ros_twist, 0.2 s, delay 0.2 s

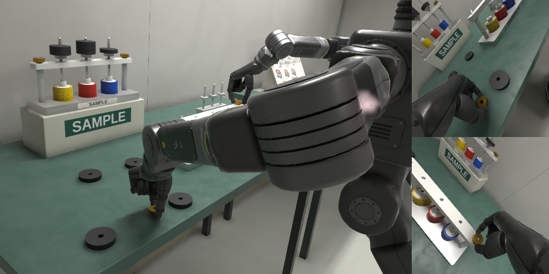R 466 -126 1000, 1 0 -100, 96 29 0, 10, tips 8 29 125, 20 64 126, 7 45 70, -10 41 62, -21 41 56. L 328 391 867, 0 0 -100, -87 49 0, 12, tips 15 -28 124, 15 -65 125, 7 -45 63, -10 -43 56, -22 -42 51. Base. Camera -119 847 1272, 55 -76 -35, -79 -61 9

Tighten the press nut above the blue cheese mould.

right_twist: {linear: {x: 0.000, y: 0.000, z: 0.000}, angular: {x: 0.00, y: 0.00, z: 0.00}}
right_gripper: {position: 0.013}
right_thumb: {thumb_x: -0.010, thumb_y: -0.065, thumb_z: 0.013}
right_index: {index_x: -0.010, index_y: 0.064, index_z: 0.013}
right_middle: {middle_x: 0.000, middle_y: 0.000, middle_z: 0.000}
right_ring: {ring_x: 0.000, ring_y: 0.000, ring_z: 0.000}
right_little: {little_x: 0.000, little_y: 0.000, little_z: 0.000}
left_twist: {linear: {x: 0.000, y: 0.000, z: 0.000}, angular: {x: 0.00, y: 0.00, z: 0.00}}
left_gripper: {position: 0.000}
left_thumb: {thumb_x: 0.000, thumb_y: 0.000, thumb_z: 0.000}
left_index: {index_x: 0.000, index_y: 0.000, index_z: 0.000}
left_middle: {middle_x: 0.000, middle_y: 0.000, middle_z: 0.000}
left_ring: {ring_x: 0.000, ring_y: 0.000, ring_z: 0.000}
left_little: {little_x: 0.000, little_y: 0.000, little_z: 0.000}
cmd_vel: {linear: {x: 0.000, y: 0.000}, angular: {z: 0.00}}
